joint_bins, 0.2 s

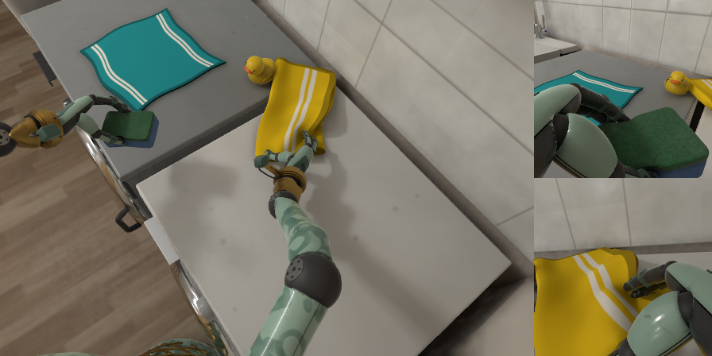R joints 106 25 26 74 10 32 22, 621 -217 22, 68 46 -57, 61 -79 8, 81, tips 13 -6 103, 18 90 104, 3 90 105. L joints 130 34 33 90 -11 -6 15, 536 100 131, 14 -73 -67, -99 -16 -4, 49, tips 13 -6 104, 18 -68 106, 4 -69 105. Torso joints 619. Camera 191 -200 710, 44 2 -90, 15 -99 6

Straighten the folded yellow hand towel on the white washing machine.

128 128 129 127 125 126 128 253 128 128 128 128 128 128 128 128 128 128 128 128 128 128 128 128 110 128 128 128 128 128 128 128 128 128 128
